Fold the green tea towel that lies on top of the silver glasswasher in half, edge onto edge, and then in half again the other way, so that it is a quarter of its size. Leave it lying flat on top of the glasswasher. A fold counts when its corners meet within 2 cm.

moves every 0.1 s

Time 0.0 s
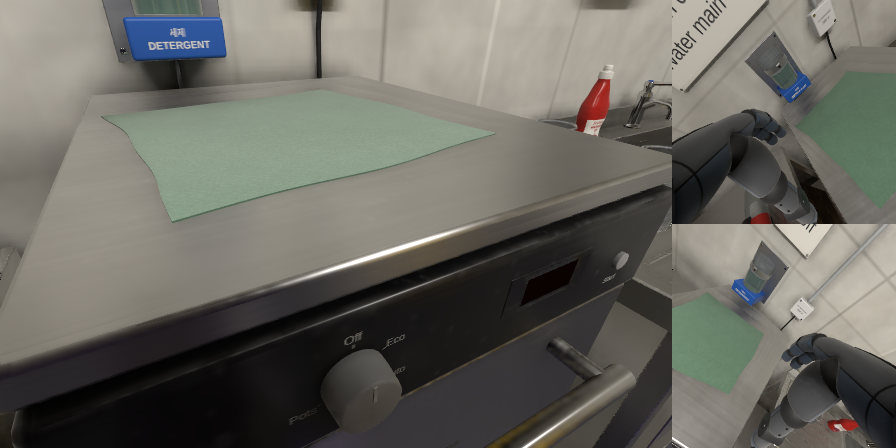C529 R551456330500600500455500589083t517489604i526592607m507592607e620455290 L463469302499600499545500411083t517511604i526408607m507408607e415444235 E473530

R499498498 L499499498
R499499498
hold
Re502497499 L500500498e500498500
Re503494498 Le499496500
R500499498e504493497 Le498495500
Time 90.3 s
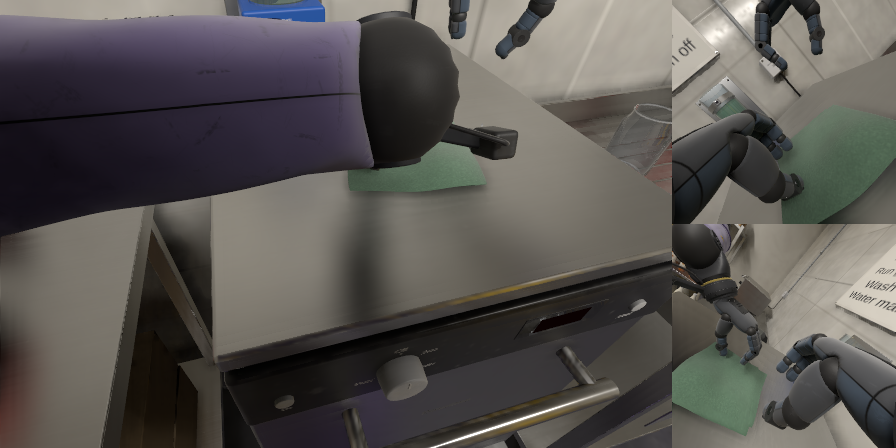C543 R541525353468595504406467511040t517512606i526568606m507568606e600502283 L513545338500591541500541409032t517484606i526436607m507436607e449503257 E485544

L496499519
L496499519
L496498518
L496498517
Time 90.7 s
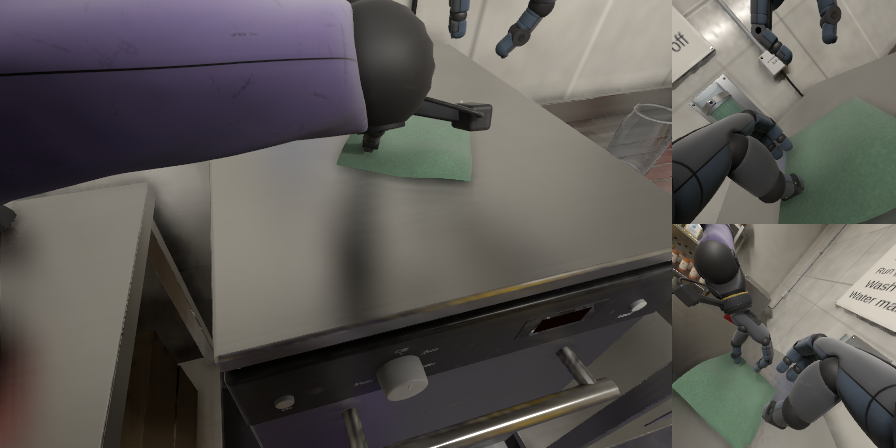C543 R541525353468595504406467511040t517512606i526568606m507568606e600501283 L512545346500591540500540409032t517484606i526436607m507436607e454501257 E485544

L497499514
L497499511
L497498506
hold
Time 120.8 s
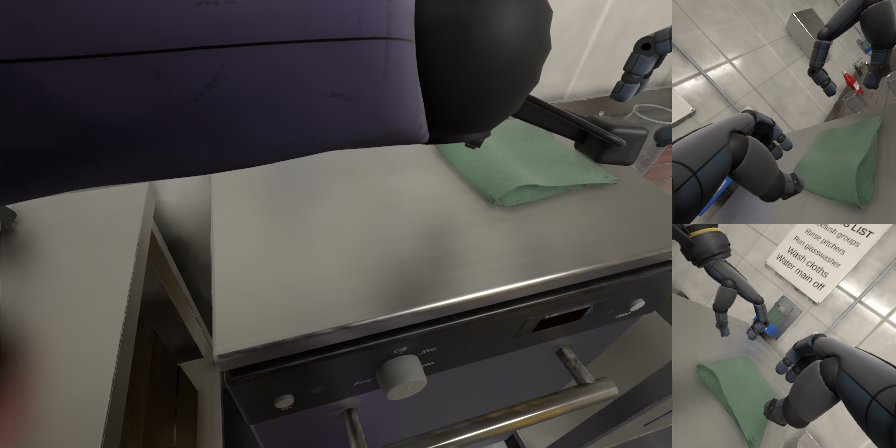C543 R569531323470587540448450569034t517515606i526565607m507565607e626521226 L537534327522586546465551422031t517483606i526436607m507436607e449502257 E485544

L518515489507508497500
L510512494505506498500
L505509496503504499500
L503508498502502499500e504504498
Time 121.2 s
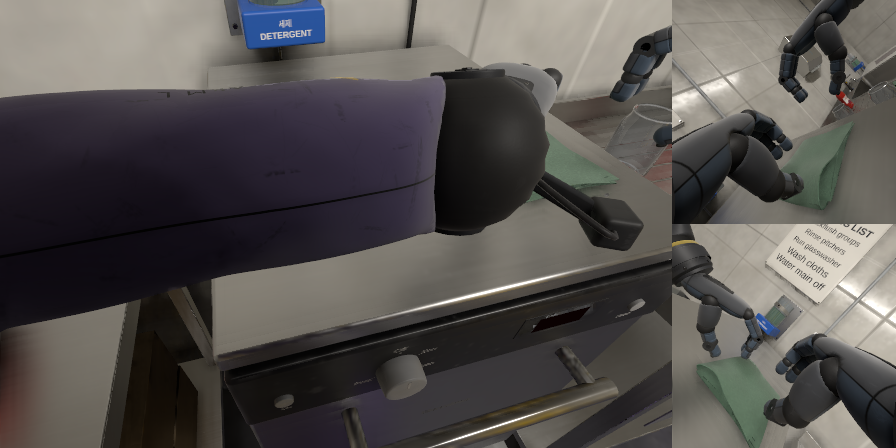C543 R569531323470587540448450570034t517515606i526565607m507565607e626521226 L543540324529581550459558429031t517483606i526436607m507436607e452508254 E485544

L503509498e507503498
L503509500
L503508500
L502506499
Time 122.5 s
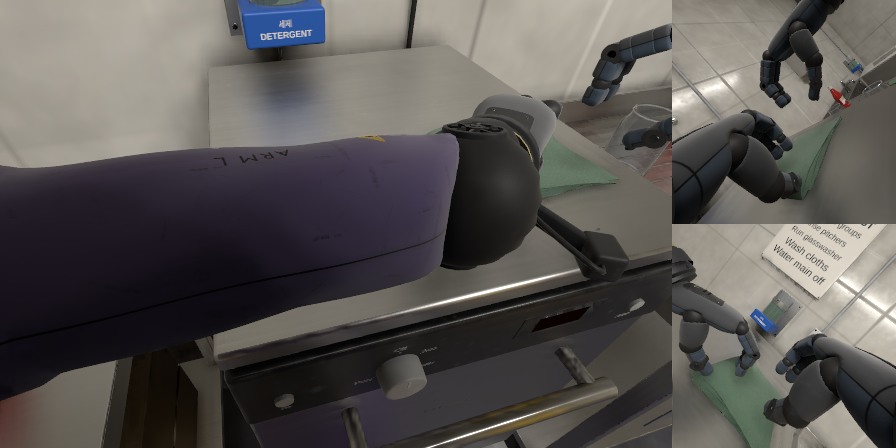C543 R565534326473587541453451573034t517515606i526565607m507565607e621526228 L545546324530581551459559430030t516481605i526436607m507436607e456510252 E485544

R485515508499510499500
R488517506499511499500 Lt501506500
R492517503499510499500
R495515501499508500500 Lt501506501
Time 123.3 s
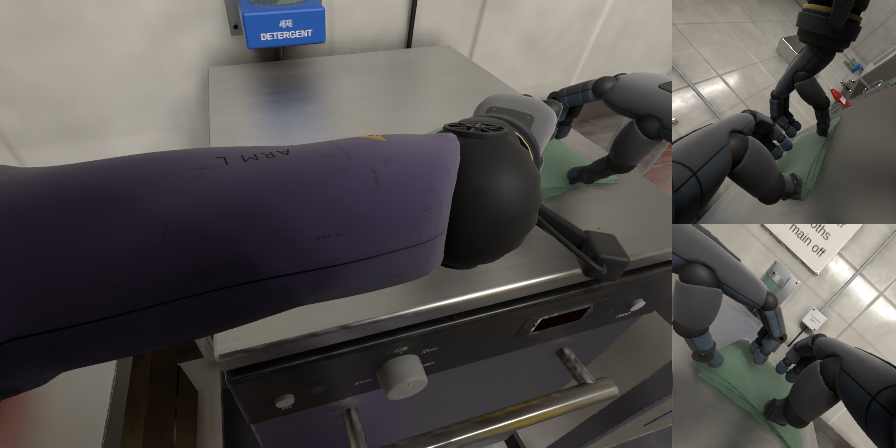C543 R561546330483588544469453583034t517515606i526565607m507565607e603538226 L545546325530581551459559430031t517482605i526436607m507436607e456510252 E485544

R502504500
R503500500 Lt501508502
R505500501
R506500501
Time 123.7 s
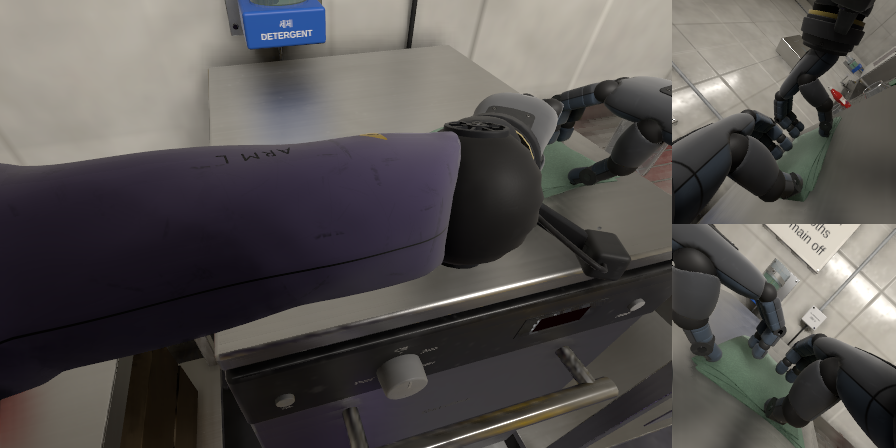C543 R563547330483588544469453583033t518517606i526565607m507565607e604538226 L546545325530581551459559430031t517482606i526436607m507436607e456510252 E485544

R507499501
R507499502
R507500502t498498500 Lt501509500
R506499502
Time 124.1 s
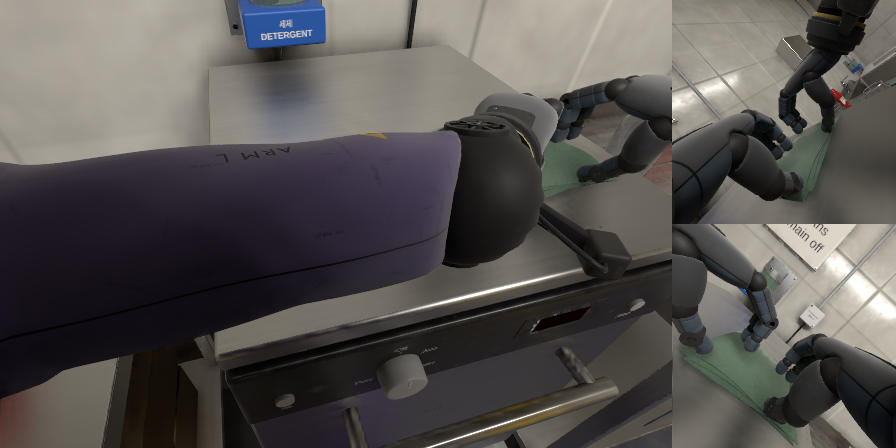C543 R565547331483588544469453583032t518517605i526565607m507565607e606536226 L546545325530581551459559430031t517482606i526436607m507436607e456510252 E485544

R504499501t498497500
R503499500t497497500 L498502499
L498498499t500509500
R500499499t496497500 L498494499
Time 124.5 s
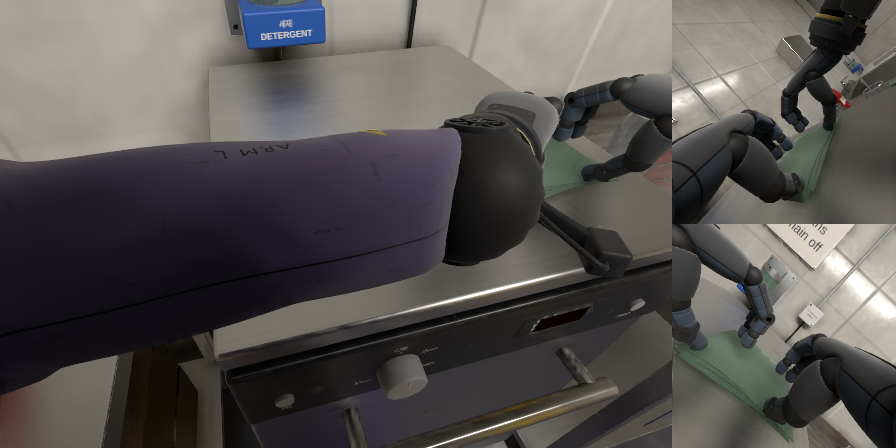C543 R566547332483588544469453583033t518517605i526565607m507565607e607536226 L546545325530581551459559430034t518486606i526436607m507436607e456510252 E485544

R500497499 L498491499t499508500
R499494499t496496500 L498487499
R499490499 L497483498t499497500
R499486498t499498500 L493481498500499500500t499493500
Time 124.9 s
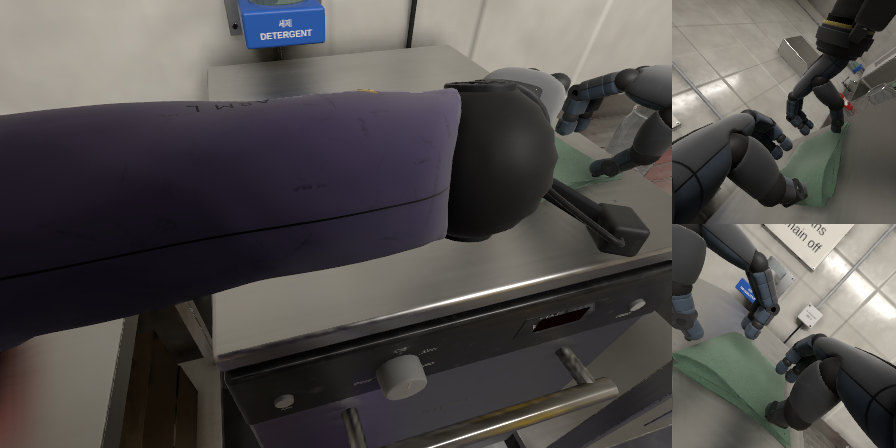C543 R567544332484588544468453583036t514513605i526565607m507565607e607536227 L545540324530581551459559430038t517490606i526436607m507436607e454508254 E485544

R499484497501497501500t502501500 L488481498497497501500
R499483497501493501500t502502500 L481482500494493502500e487484510
R502481494501490500500t502502500 L473481505492491503500e484481511
R503479490502489500500 L464482511491489504500e481480510
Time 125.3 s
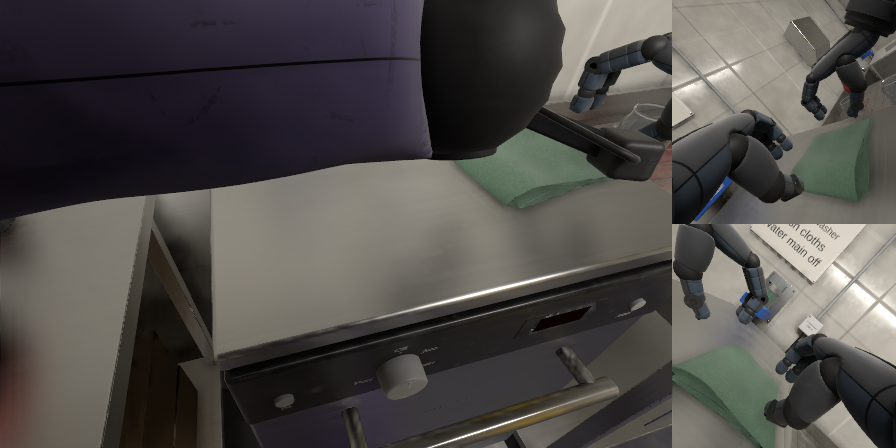C543 R567537330478588543460452578035t516515605i526565607m507565607e615531229 L535532326522586545465550421033t516485606i526436607m507436607e447502257 E485544

R504481486502489501500 L458483518491489503500e481481508
R504484484501489501500 L455486522492490503500e482481507
R504488484501491501500 L455489525493491503500
R504492486501493501500 L456492527493492503500
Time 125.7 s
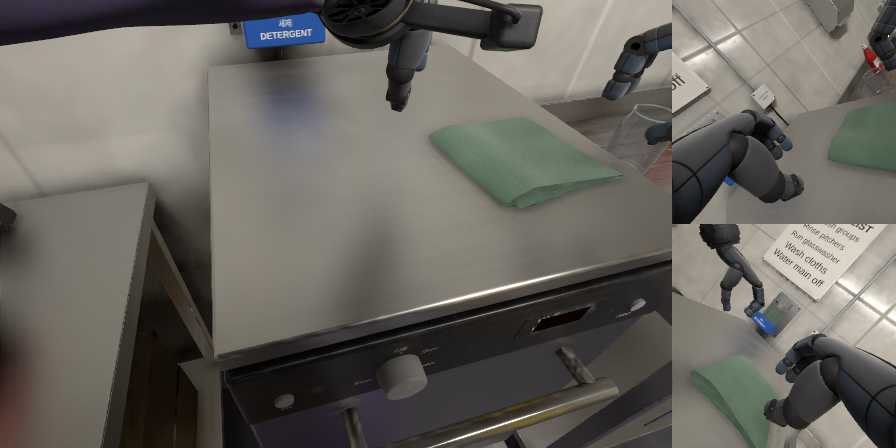C543 R569531324471587541450450571035t516515605i526565607m507565607e626521227 L516528336511592537476539411033t516484606i526436607m507436607e439494260 E485544

R502496492 L460494526494493502500
R500498496 L464495523495494502500
L470496519496496502500
L476497515497497501500
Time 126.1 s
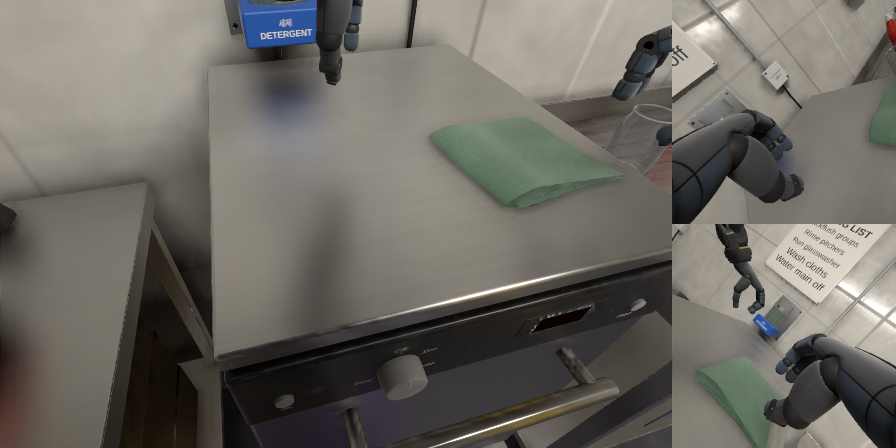C543 R569531323470586540449450569035t516515605i526565607m507565607e628519226 L502526346506595531482531407033t516484606i526436607m507436607e436489261 E485544

L486498508499498500500
hold
hold
hold
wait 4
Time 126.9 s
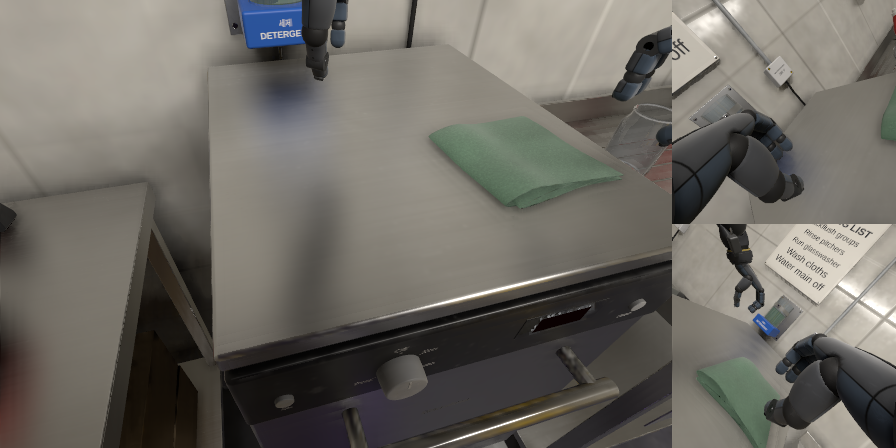C543 R569531323470586540449450569035t516515605i526565607m507565607e628519226 L500526348506595530483531406033t516484606i526436607m507436607e435489262 E485544

R500491495t500488500i500512500m500512500 L500494494t500511500i500488500m500488500
R502483490t501480501i500524500m500524500 L500489489t500523500i500476500m500476500e494494501
R505477482t501478500i500526500m500526500 L498485482t501524499i500474500m500476500e488494500
R508474477t500483498 L497485476t501518497m500482499e483495498
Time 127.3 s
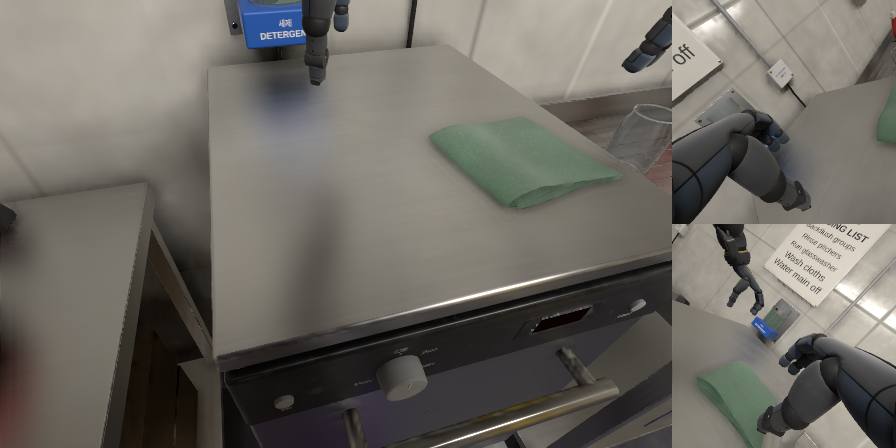C543 R571525319470586540449450569071t517498606i526584607m507584607e630517223 L500523344506595530483531406070t516503606i526417607m507417607e432487261 E485544

R509476475t500491498i500508499m500508499 L495486474
R510480476 L494487475
R508486480 L495490478
R506490485 L496493483i500499500m500499500
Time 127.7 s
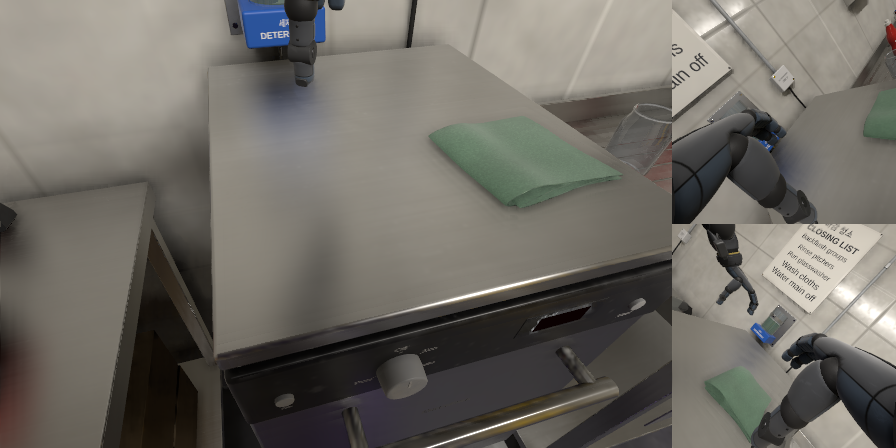C543 R575517310470586540449450569083t517489604i526592606m507592606e632514215 L498518334506595531483531406083t517510604i526409607m507409607e424486260 E485544

R503494491 L498497490
hold
hold
hold
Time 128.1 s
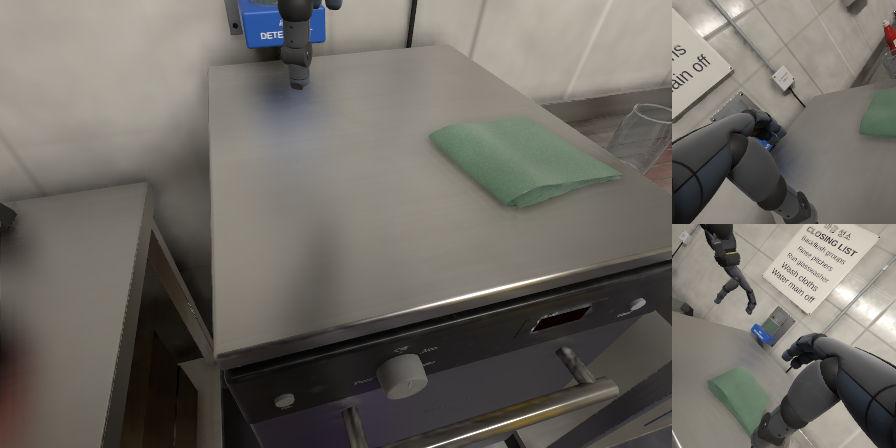C543 R576516308470586540449450569083t517489604i526592606m507592606e633514212 L497517332506595530483531406083t517511604i526408607m507408607e423486259 E485544

hold
L499498498
hold
hold
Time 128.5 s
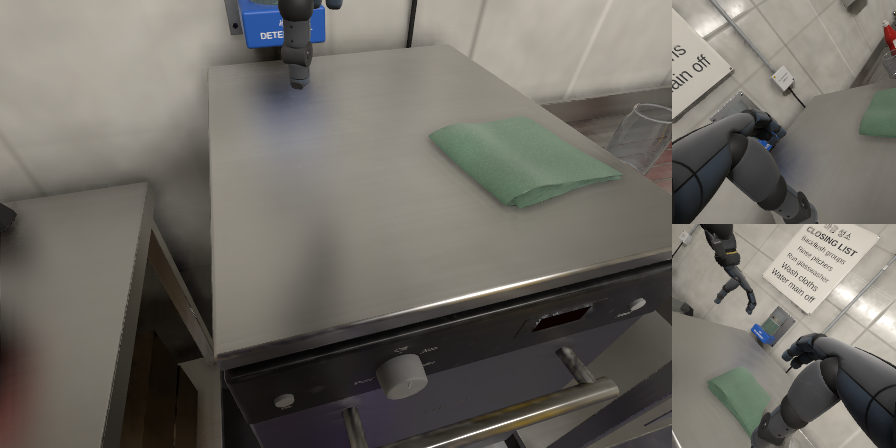C543 R576516308470586540449450569083t517489604i526592606m507592606e633514213 L498517332506595530483531406083t517511604i526408607m507408607e423486259 E485544

hold
hold
hold
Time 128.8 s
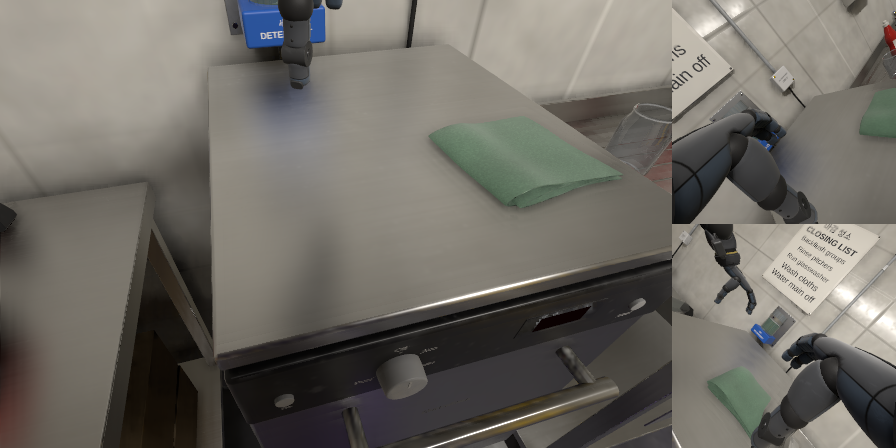C543 R576516308470586540449450569083t517489604i526592606m507592606e632514213 L498517332506595530483531406083t517511604i526408607m507408607e423486259 E485544

hold
hold
hold
hold
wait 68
done
